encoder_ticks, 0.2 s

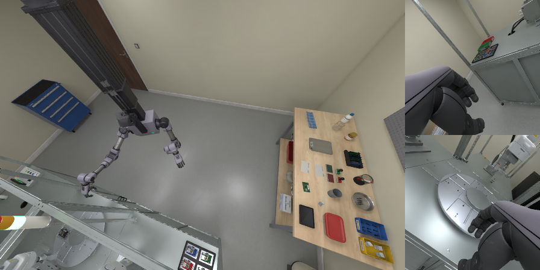R joints 46 38 70 23 -82 10, 610 -606 203, 0 0 -100, 91 -42 0, 48, tips 15 15 124, 23 78 125, 5 78 125, -11 40 66, -27 37 60. L joints 16 8 136 -5 -102 13, 478 330 224, 25 6 -97, -93 -25 -26, 29, tips 15 -25 124, 22 -68 125, 5 -69 125, -13 -69 122, -33 -70 109. Torso joints 413. Base. Camera 1005 656 1594, -53 -2 -85, 13 99 -11
2569,2477,2840,2304,1114,2157,48,15,15,124,23,78,125,5,78,125,-11,40,66,-27,37,60,2236,2140,3593,1990,887,2197,29,15,-25,124,22,-68,125,5,-69,125,-13,-69,122,-33,-70,109,413,0,0,2048

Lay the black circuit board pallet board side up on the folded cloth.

2568,2477,2841,2305,1113,2158,47,15,15,124,23,77,125,5,77,125,-12,40,66,-27,37,59,2235,2141,3593,1990,886,2197,28,15,-26,124,22,-68,125,5,-69,125,-12,-69,122,-33,-70,109,413,40,-47,2047
